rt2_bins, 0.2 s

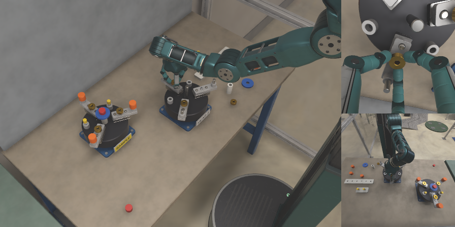R 565 -54 139, 0 -1 -100, 38 92 -1, 24, tips 0 -21 153, 16 10 152, -17 10 153. Camera 120 824 1221, 28 -53 -80, -88 -48 1

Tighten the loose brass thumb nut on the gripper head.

0 128 128 128 128 128 128 211 128 125 129 130 129 129 126 129 129
